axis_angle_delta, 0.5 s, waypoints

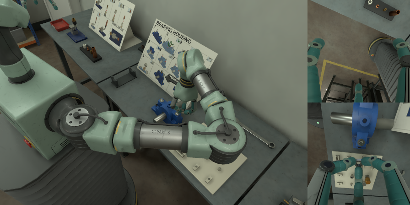R 407 -325 141, 0 -1 -100, 82 -58 0, 13, tips 0 -15 145, 13 7 145, -12 7 145. L 379 554 324, 0 0 -100, 65 -76 0, 142, tips 0 82 147, 71 -41 147, -71 -41 147. Base. Camera -93 -565 792, 52 41 -75, 62 -78 0

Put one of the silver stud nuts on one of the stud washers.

right position: 2.3 9.7 0.1; rotation: 0.00 0.00 1.00 44.5; gripper: 0.0; thumb: 0.0 0.3 -0.1; index: -0.4 -0.2 -0.2; middle: 0.3 -0.2 -0.2
left position: 0.0 0.0 0.0; rotation: -0.99 -0.11 -0.05 0.1
base: 0.0 0.0 0.0
